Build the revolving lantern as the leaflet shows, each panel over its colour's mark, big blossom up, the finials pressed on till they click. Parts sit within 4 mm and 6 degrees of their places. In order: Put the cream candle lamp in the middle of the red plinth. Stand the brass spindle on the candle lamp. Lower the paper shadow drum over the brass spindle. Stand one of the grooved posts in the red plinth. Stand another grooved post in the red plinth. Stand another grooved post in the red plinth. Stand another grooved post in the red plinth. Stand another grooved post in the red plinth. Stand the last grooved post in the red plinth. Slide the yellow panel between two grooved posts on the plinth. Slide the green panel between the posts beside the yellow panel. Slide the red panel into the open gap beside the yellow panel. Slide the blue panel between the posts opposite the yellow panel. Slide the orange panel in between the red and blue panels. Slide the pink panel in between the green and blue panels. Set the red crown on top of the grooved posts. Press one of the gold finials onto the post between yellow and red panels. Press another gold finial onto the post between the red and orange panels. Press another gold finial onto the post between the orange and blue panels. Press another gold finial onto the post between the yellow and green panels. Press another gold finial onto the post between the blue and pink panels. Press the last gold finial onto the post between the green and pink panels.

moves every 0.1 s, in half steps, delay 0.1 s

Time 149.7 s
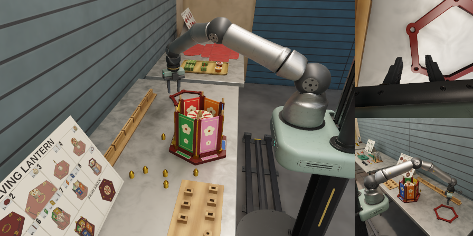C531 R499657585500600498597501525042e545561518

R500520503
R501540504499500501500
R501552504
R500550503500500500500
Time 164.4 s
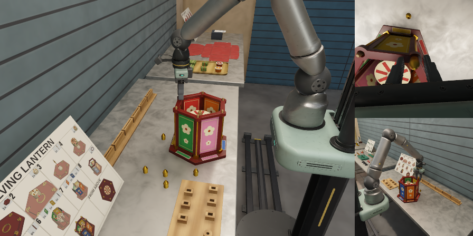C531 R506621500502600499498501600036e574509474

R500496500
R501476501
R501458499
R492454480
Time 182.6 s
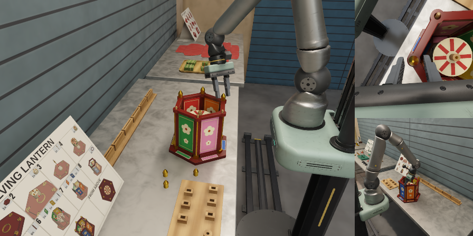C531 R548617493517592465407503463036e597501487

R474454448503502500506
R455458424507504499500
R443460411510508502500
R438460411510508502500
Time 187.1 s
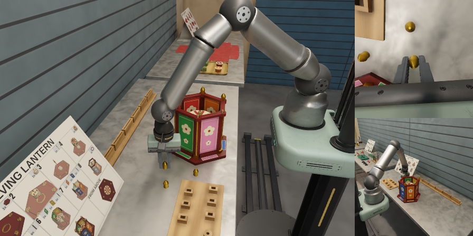C531 R491660437501600503400501498018e547534458

hold
hold
R494480503
R486456505
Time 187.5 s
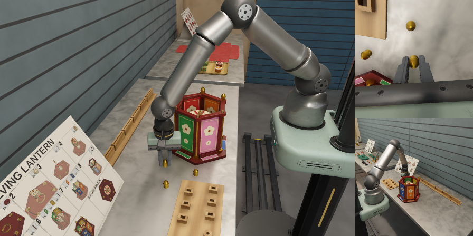C531 R491659437501600503400501498018e547533458

R480428513
R476408522
R483396532
R495394539e548452524
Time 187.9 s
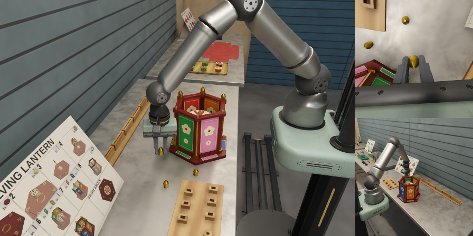C531 R487644440501600503400501498018e552527462

R509396551e557448527
R524402565e562448533
R539418578e566450537
R548440583e565456533
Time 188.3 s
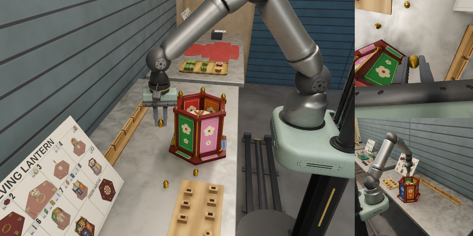C531 R489621451501600503400501498018e565515468

R547464584
R542486578
R528498561
R516502542
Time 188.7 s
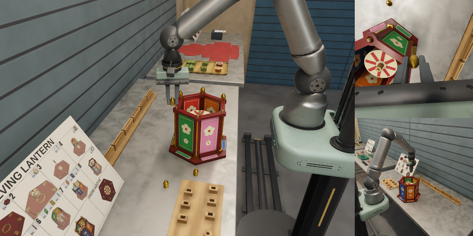C531 R499612469501600503400501498018e577508475

R508502520
R503502506
hold
hold
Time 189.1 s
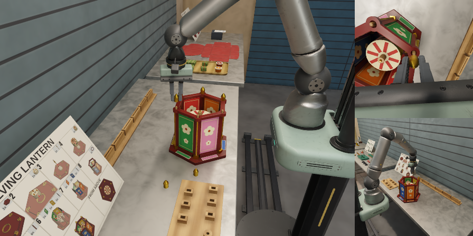C531 R501613475501600503400501498018e579507476

R499510501
R499522501499500501500
R499524501
R500518500
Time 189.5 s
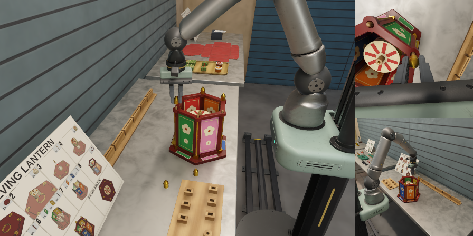C531 R501616475501600503400501498018e577508477

R501514499
R501514499
R501518501
R500520503
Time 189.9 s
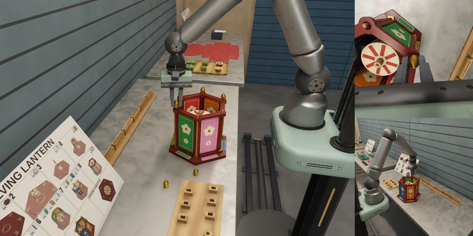C531 R501619475501600502400501498018e576508477

R499514501
hold
hold
R501508501500500500518
hold
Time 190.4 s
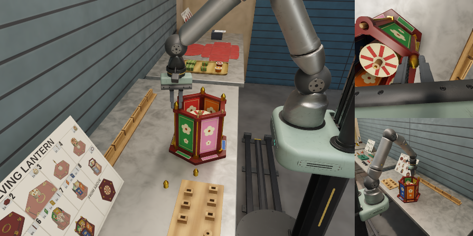C531 R501620475501600502400501498018e575509477

hold
hold
R500488500
R499466501
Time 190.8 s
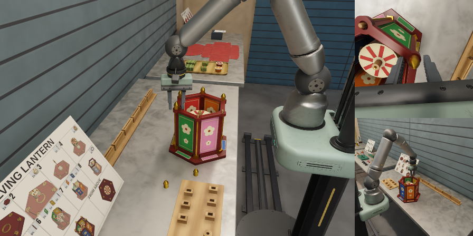C531 R501621475501600502400501498036e574509477

R498454489500502500500
R496456469500508500500
R493482439500520500506
R489518410500534500500
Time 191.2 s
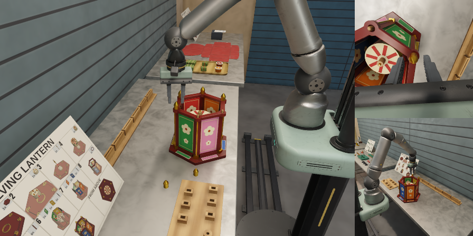C531 R501613472501600502400501501036e578507476

R485552397500544500500
R485572403500550500500
R487582414500556500500
R488588422500558500500
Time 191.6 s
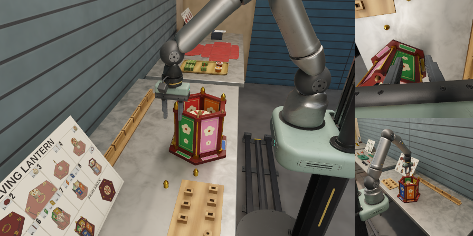C531 R498622452502600502405501532042e570511467

R487592423499558501500
R488596424499556501500e449556430
R488592427500550500500
R488580433500542500500
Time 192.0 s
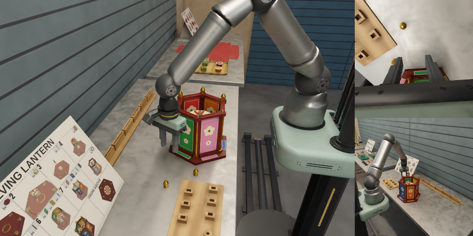C531 R495643436503600501428501569042e559523453

R491562449499532501500
R493544466499520501500
R494524481500510500500
R498510491
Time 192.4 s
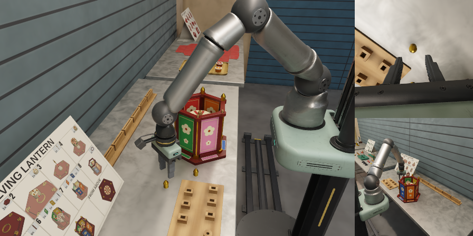C531 R493657424503600500447501585042e552533442

hold
hold
R499516501
R499534501499500501500
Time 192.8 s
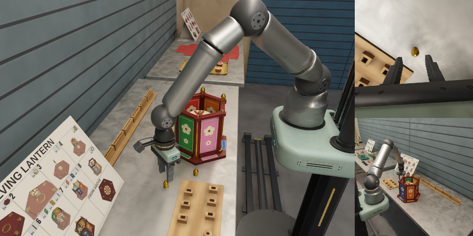C531 R493658423503600500448501586042e551534441

R499544501
R500544500
R501536499
R500524500
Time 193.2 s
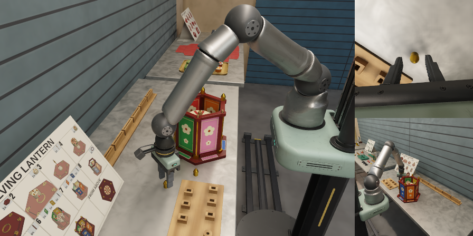C531 R493667423503600500448502586042e548540441

R501512501
hold
hold
R500500500500500500460
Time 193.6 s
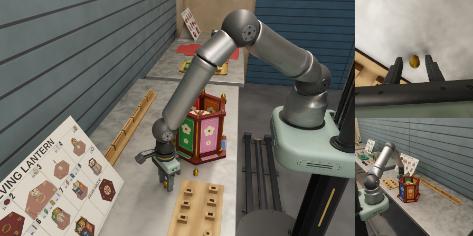C531 R493670423503600500448502586042e546542440

R500500500500500500460
R500500500500500500467
hold
R500496500
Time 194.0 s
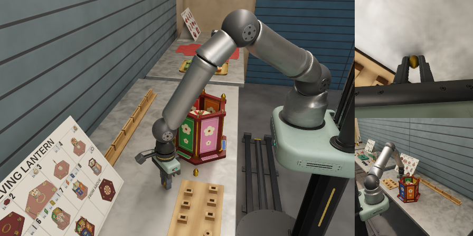C531 R493670423503600500448502586018e546542440

R500478500
R500458500
R500448500
R500452500
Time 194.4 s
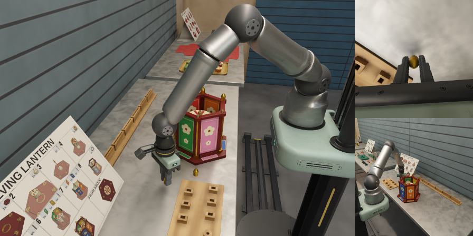C531 R493664423502600500448502586018e548538441

R500470500
R500490500
hold
hold
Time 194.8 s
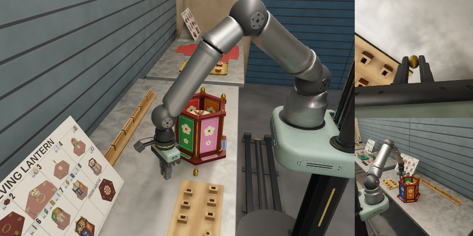C531 R493659423503600500448502586018e551534442

R518482502
R537462505
R555438512
R563424521
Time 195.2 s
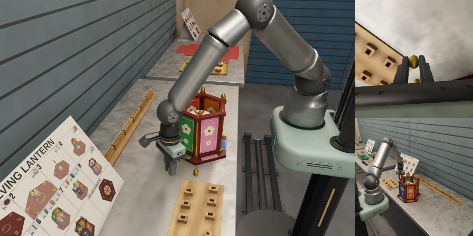C531 R498653424502600500448502586018e555530443

R569416537501500499500
R570416550
R569416558
R571418563
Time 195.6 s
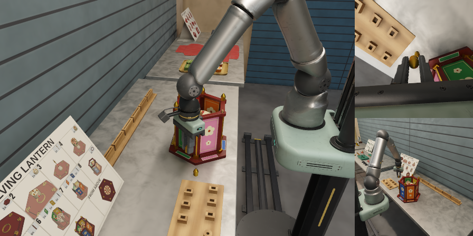C531 R513635433502600500448501586018e571514450

R569426570
R566434578
R568442584
R571448587
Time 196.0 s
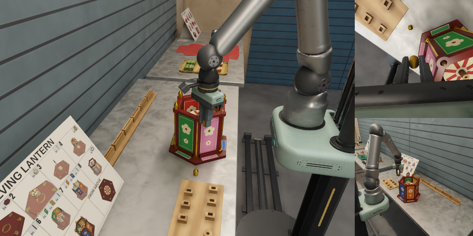C531 R528619448502600500448501586018e592502461

R570462583
R560478575
R546492556
R531500537
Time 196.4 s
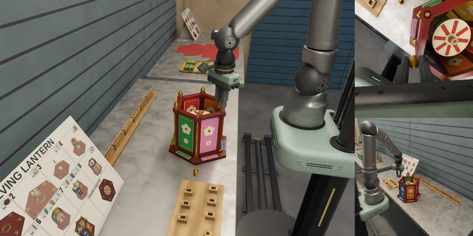C531 R543612465502600500448501586018e611497470

R515504519
hold
hold
hold
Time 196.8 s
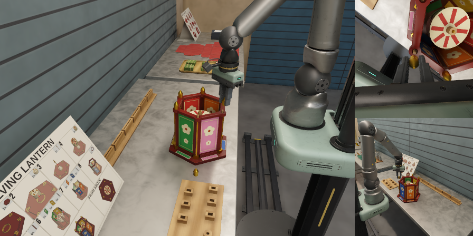C531 R546613469503600500448501586018e615497471

R497510500
R496522501501500499500
R497524503
R499518501
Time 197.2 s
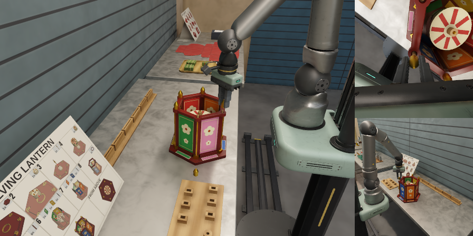C531 R545616469504600501448501586018e612497471

R500514500
R499514499
R499518499
R500520500
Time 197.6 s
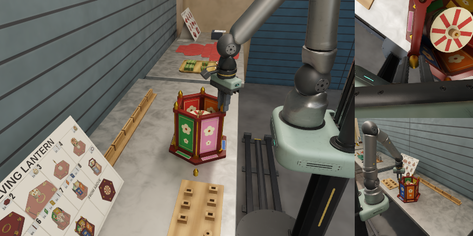C531 R545619469503600501448501586018e609497470

R500514500
hold
hold
R501508501
R501508501499500499518
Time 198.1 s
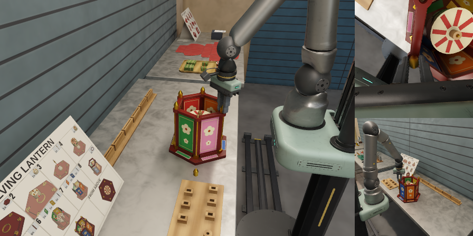C531 R545620469503600501448501586018e607497470

hold
hold
hold
R500496500
